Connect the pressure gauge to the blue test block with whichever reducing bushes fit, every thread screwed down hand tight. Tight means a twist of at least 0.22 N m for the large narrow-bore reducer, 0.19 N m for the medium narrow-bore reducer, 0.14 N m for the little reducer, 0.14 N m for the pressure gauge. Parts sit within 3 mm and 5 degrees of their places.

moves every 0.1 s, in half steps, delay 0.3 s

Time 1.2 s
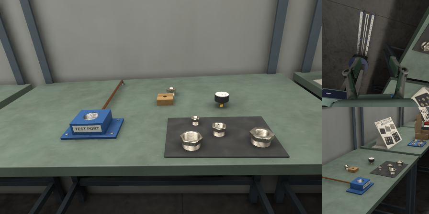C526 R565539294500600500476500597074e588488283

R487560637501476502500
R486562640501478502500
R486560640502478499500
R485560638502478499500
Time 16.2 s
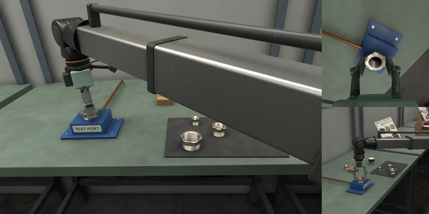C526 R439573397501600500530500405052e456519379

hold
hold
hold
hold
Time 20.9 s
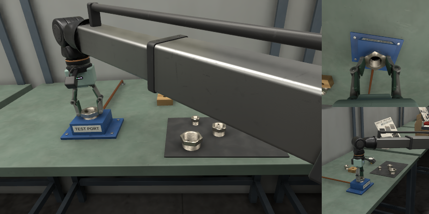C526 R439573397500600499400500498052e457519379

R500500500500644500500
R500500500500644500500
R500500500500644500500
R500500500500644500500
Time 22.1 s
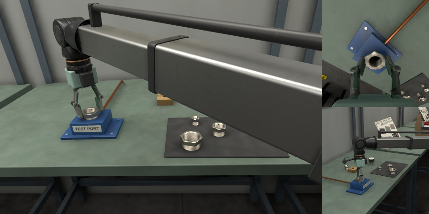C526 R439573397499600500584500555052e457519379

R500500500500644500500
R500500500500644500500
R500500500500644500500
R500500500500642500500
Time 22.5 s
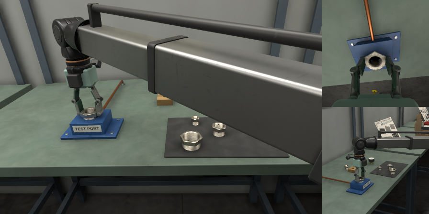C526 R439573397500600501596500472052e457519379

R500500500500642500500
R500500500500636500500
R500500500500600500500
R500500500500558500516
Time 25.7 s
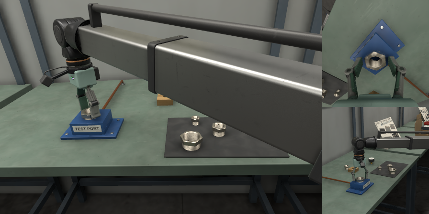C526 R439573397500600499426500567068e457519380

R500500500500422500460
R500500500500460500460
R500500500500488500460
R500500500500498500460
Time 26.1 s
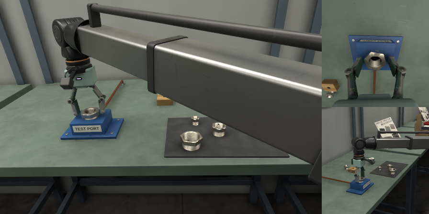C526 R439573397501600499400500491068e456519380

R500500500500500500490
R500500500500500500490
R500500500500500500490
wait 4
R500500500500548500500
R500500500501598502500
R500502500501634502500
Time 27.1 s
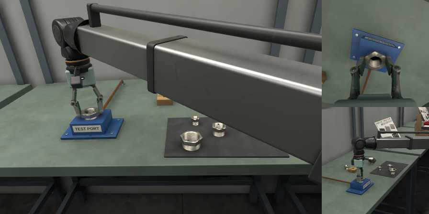C526 R439573397501600499403500474052e456519379

R500502500500640500500
R500502500500642500500
R500502500500642500500
R500502500500644500500
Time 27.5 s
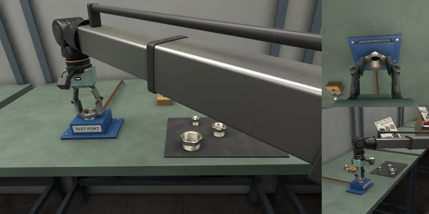C526 R439573397500600499402500519052e457519379

R500502500500644500500
R500502500500644500500
R500502500500644500500
R502502499500644500500
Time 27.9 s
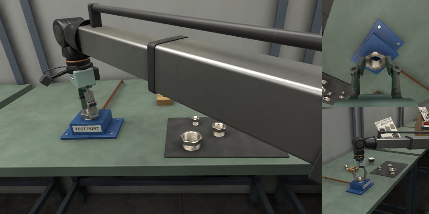C526 R439573397499600499450501587052e457519380

R502502499500644500500
R502502499500642500500
R502502499500642500500
R502502499500642500500
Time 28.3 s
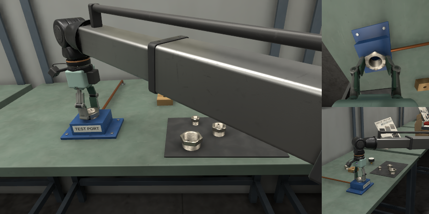C526 R439573397499600500534501594052e457519379

R501502497500644500500
R501502497500644500500
R499502498500644500500
R499502498500644500500
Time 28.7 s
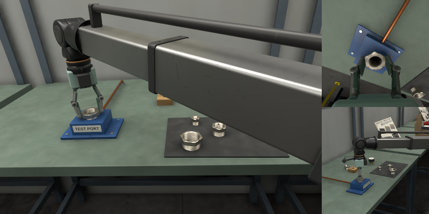C526 R439574397499600501593501536052e457519379

R499502498500644500500
R499502498500642500500
R499502498500642500500
R499502498500642500500
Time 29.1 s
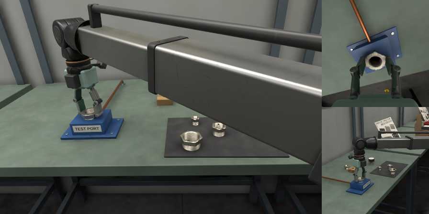C526 R439574397500600501587501451052e457519379

R499502498500636500500
R499500498500600500500
R499500498500558500516
R499500498500524500500
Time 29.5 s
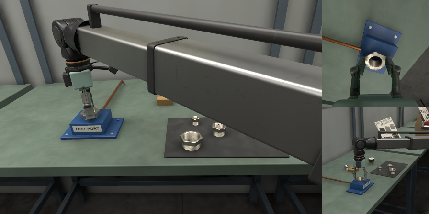C526 R439574397501600501520500402052e456519379

hold
hold
R499500503500492500500
R499500503500450500500
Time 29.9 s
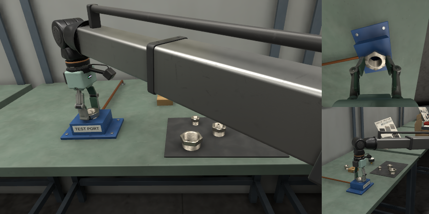C526 R439574397501600500474500403059e456519379

R501500502500402500500
R500500500500368500500
R500500500500356500500
R500500500500354500500
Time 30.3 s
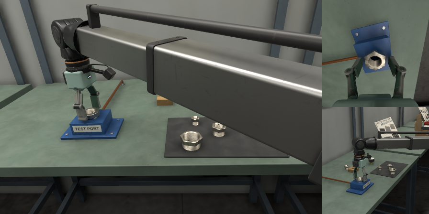C526 R439574397501600500482500402068e456519379

R500500500500352500500
R500500500500352500500
R500500500500352500500
R500500500500354500500
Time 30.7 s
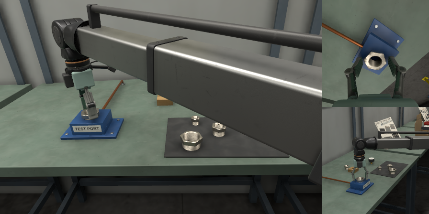C526 R439574397500600501560500420068e456519379

R500500500500354500500
R500500500500354500500
R500500500500352500500
R500500500500352500500
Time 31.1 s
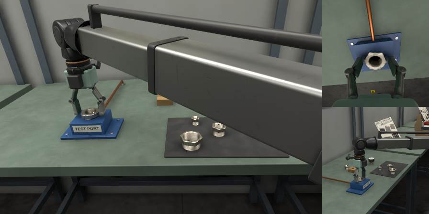C526 R439574397500600501600501496068e457519378

R500500500502352499500
R500500500502354499500
R500500500502354499500
R499500498500354500500
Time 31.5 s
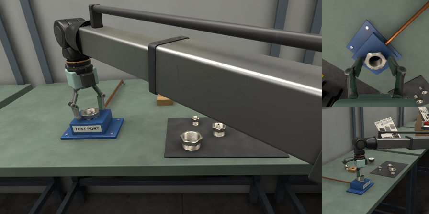C526 R439574397499600500566501575068e457519379

R500500500499352498500
R500500500500352500500
R500500500500352500500
R500500500500354500500
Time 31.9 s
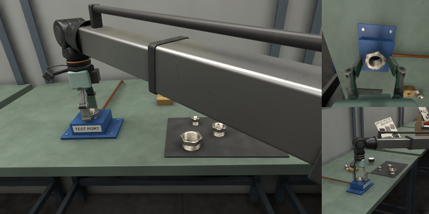C526 R439574397499600500484500599068e457519379

R500500500500356500500
R500500500500364500500
R500500500500380500460
R500500500500420500460
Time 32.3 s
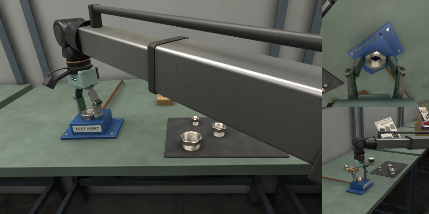C526 R439574397500600499413500549068e457519379

R500500500500462500460
R500500500500490500460
R500502500500498500490
R500502500500500500490
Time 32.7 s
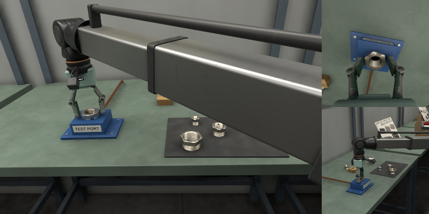C526 R439574397500600499402500479055e457519379

R500502500500500500490
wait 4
R500502500500548500500
R500502500500596500500
R500502500500632500500
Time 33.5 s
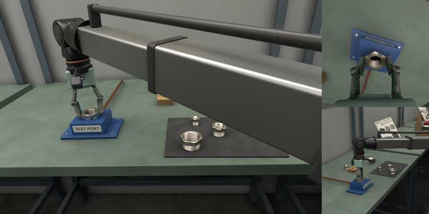C526 R439574397500600499403500474052e457519380

R500502500500642500500
R500502500500644500500
R500502500500644500500
R500502500500644500500
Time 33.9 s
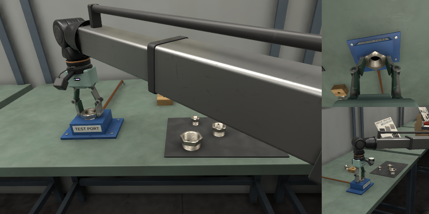C526 R439574397500600499404500528052e457519380

R500502500500642500500
R500502500500642500500
R500502500500644500500
R500502500500644500500
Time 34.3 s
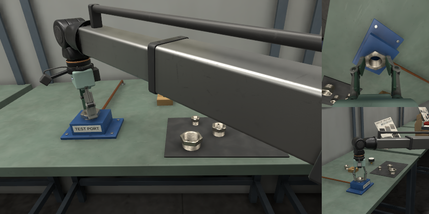C526 R439574397499600500460500592052e457519379

R500502500500644500500
R500502500500642500500
R500502500500644500500
R500502500500644500500
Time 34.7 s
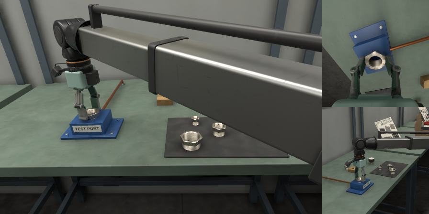C526 R439574397499600500544500590052e457519379

R500502500500644500500
R499502498500642500500
R499502498500642500500
R499502498500644500500
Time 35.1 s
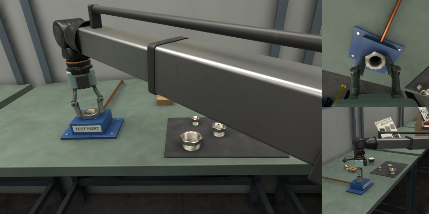C526 R439574397500600501597500525052e457520379

R500502500500644500500
R500502500500644500500
R500502500500644500500
R499502498500644500500
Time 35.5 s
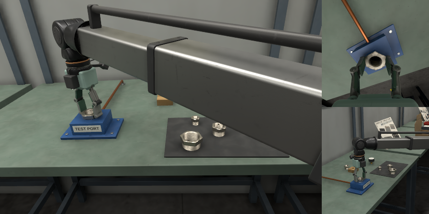C526 R439574397500600501582500442052e457520379

R499502498500636500500
R499502498500598500500
R500502500500556500516
R500502500500522500500
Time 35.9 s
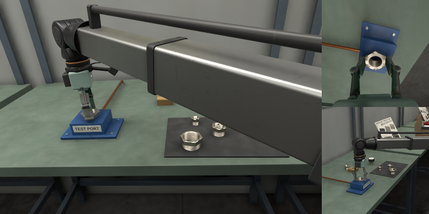C526 R439574397501600500509500400052e456520379

R500502500500508500500
hold
hold
hold
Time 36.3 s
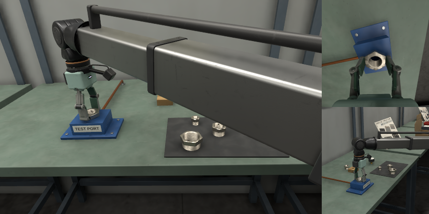C526 R439574397501600500474500403061e456520379

R500500500500492500500
R500500500500450500500
R500500500500402500500
R500500500500368500500
R500500500500356500500
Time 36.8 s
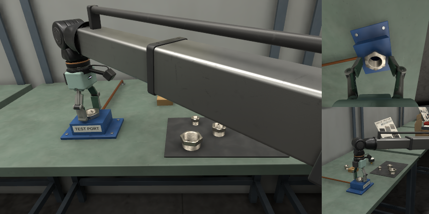C526 R439574397501600500477500403068e456520379

R500500500500354500500
R500500500500354500500
R500500500500354500500
R500500500500352500500
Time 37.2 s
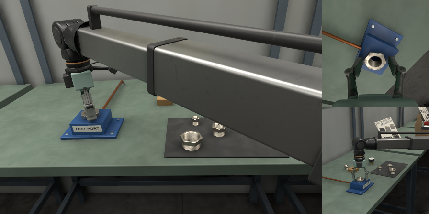C526 R439574397501600500550500414068e456520379

R500500500500352500500
R500500500500352500500
R500500500500354500500
R500500500500354500500
